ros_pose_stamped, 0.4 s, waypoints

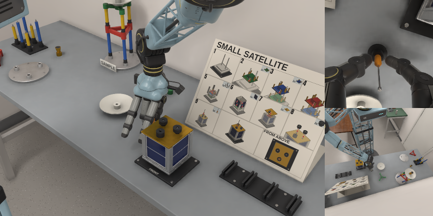R 517 -207 44, -4 0 -100, -100 5 4, 23, tips 0 -25 176, 30 125 156, 0 22 178, -30 124 158. Base. Camera -328 -623 774, 74 33 -59, 41 -91 0
pose: {position: {x: 0.5174, y: -0.2074, z: 0.0440}, orientation: {x: 0.689, y: -0.725, z: -0.016, w: 0.015}}
gripper: {position: 0.0232}
thumb: {thumb_x: 0.0000, thumb_y: -0.0247, thumb_z: 0.1758}
index: {index_x: 0.0303, index_y: 0.1251, index_z: 0.1564}
middle: {middle_x: 0.0000, middle_y: 0.0218, middle_z: 0.1778}
ring: {ring_x: -0.0303, ring_y: 0.1240, ring_z: 0.1577}
base: {forward: 0.0000, left: 0.0000, turn_left: 0.000}

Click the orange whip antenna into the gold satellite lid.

pose: {position: {x: 0.5171, y: -0.2074, z: 0.0444}, orientation: {x: 0.689, y: -0.725, z: -0.015, w: 0.014}}
gripper: {position: 0.0141}
thumb: {thumb_x: 0.0000, thumb_y: -0.0192, thumb_z: 0.1758}
index: {index_x: 0.0303, index_y: 0.1247, index_z: 0.1560}
middle: {middle_x: 0.0000, middle_y: 0.0178, middle_z: 0.1778}
ring: {ring_x: -0.0303, ring_y: 0.1248, ring_z: 0.1571}
